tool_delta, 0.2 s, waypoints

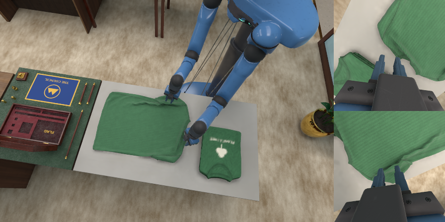R 66 1189 574, -15 98 -8, -92 -11 38, 26. L 173 1188 288, -18 98 -10, -31 5 95, 24. Base. Camera 1396, 4 92 38, 100 -4 0

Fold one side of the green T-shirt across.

R500500500499500499500 L499500501 B523468543
